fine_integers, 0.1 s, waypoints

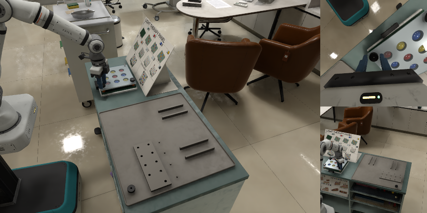R 547 89 74, -1 0 -100, 43 90 0, 36. Base. Camera 613 -918 781, 18 73 -66, 97 -22 1
54703,8933,7404,-6874,-30592,50,3635,0,0,0

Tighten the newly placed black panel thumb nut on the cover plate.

54695,8945,7327,-6965,-30570,161,189,-40,0,0
